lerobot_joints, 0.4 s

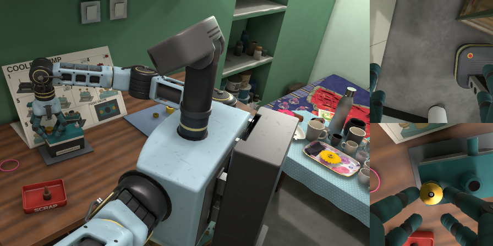R joints 86 14 -78 56 -100 97 -13, 593 -100 116, 0 -1 -100, -60 -80 1, 25, tips 19 -20 131, 19 21 131, -19 19 131, -19 -19 131. L joints 31 119 -26 111 -64 88 -83, 337 472 221, 0 0 -100, 0 -100 0, 112, tips 19 66 131, 19 -66 131, -19 -66 131, -19 66 131. Torso joints 633. Base. Camera -160 576 811, 32 -78 -55, -89 -44 11
{"right_j1.pos": 85.8, "right_j2.pos": 14.1, "right_j3.pos": -78.1, "right_j4.pos": 55.7, "right_j5.pos": -100.2, "right_j6.pos": 96.6, "right_j7.pos": -12.7, "right_grip.pos": 22, "right_thumb_x.pos": 19.0, "right_thumb_y.pos": -20.5, "right_thumb_z.pos": 130.5, "right_index_x.pos": 18.6, "right_index_y.pos": 20.6, "right_index_z.pos": 130.7, "right_middle_x.pos": -18.6, "right_middle_y.pos": 19.1, "right_middle_z.pos": 131.0, "right_ring_x.pos": -18.6, "right_ring_y.pos": -19.4, "right_ring_z.pos": 131.0, "left_j1.pos": 30.5, "left_j2.pos": 119.3, "left_j3.pos": -25.9, "left_j4.pos": 111.3, "left_j5.pos": -63.9, "left_j6.pos": 88.0, "left_j7.pos": -83.3, "left_grip.pos": 100, "left_thumb_x.pos": 18.6, "left_thumb_y.pos": 66.1, "left_thumb_z.pos": 131.0, "left_index_x.pos": 18.6, "left_index_y.pos": -66.1, "left_index_z.pos": 131.0, "left_middle_x.pos": -18.6, "left_middle_y.pos": -66.1, "left_middle_z.pos": 131.0, "left_ring_x.pos": -18.6, "left_ring_y.pos": 66.1, "left_ring_z.pos": 131.0, "t1.pos": 633.1, "forward.pos": 0.0, "left.pos": 0.0, "turn_left.pos": 0.0}

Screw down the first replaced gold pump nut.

{"right_j1.pos": 85.8, "right_j2.pos": 13.8, "right_j3.pos": -78.2, "right_j4.pos": 55.2, "right_j5.pos": -100.2, "right_j6.pos": 96.6, "right_j7.pos": -12.4, "right_grip.pos": 23, "right_thumb_x.pos": 19.1, "right_thumb_y.pos": -21.0, "right_thumb_z.pos": 130.6, "right_index_x.pos": 18.6, "right_index_y.pos": 20.9, "right_index_z.pos": 130.8, "right_middle_x.pos": -18.6, "right_middle_y.pos": 11.4, "right_middle_z.pos": 131.0, "right_ring_x.pos": -18.6, "right_ring_y.pos": -11.6, "right_ring_z.pos": 131.0, "left_j1.pos": 30.5, "left_j2.pos": 119.3, "left_j3.pos": -25.9, "left_j4.pos": 111.3, "left_j5.pos": -63.9, "left_j6.pos": 88.0, "left_j7.pos": -83.3, "left_grip.pos": 100, "left_thumb_x.pos": 18.6, "left_thumb_y.pos": 66.1, "left_thumb_z.pos": 131.0, "left_index_x.pos": 18.6, "left_index_y.pos": -66.2, "left_index_z.pos": 131.0, "left_middle_x.pos": -18.6, "left_middle_y.pos": -66.2, "left_middle_z.pos": 131.0, "left_ring_x.pos": -18.6, "left_ring_y.pos": 66.2, "left_ring_z.pos": 131.0, "t1.pos": 633.1, "forward.pos": 0.1, "left.pos": 0.0, "turn_left.pos": 0.0}
